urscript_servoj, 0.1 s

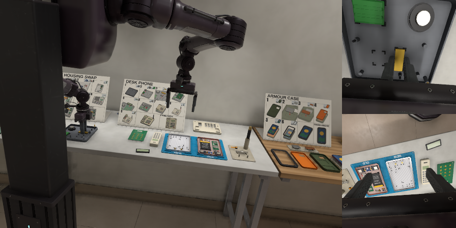R joints 69 64 -85 99 -77 -11 124, 441 -325 1043, 0 0 -100, 0 100 0, 110. L joints 25 13 -23 43 -39 -56 -33, 505 215 795, 0 0 -100, 99 12 0, 17. Torso joints 945. Base. Camera -630 -456 1400, 93 15 -34, 19 -98 9
servoj([1.2024, 1.1140, -1.4917, 1.7361, -1.3445, -0.2002, 2.1642]) # right
rq_move(0) # right
servoj([0.4390, 0.2249, -0.4057, 0.7528, -0.6788, -0.9724, -0.5686]) # left
rq_move(215) # left
set_torso([0.945])
set_base([0.000, 0.000, 0.0000])

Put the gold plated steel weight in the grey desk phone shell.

servoj([0.4436, 0.2239, -0.4057, 0.7458, -0.6780, -0.9719, -0.5714]) # left
rq_move(179) # left
